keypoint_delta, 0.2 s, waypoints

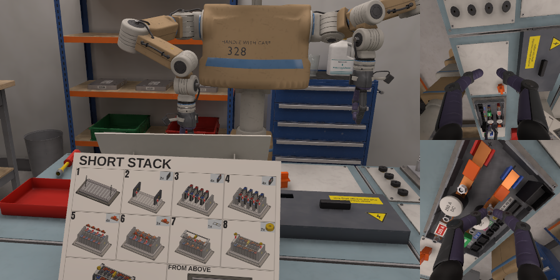R -76 464 1243, 0 100 0, -46 0 89, 8, tips 0 -13 146, 0 12 146. L 460 311 1153, 0 100 0, -13 0 -99, 24, tips 0 20 146, 0 -20 146. Base. Camera 537, 0 32 95, 100 -1 0

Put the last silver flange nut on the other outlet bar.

R499501500496500508504500493t500507497i500488495 L500500500499500496500500505t500500500i500500500
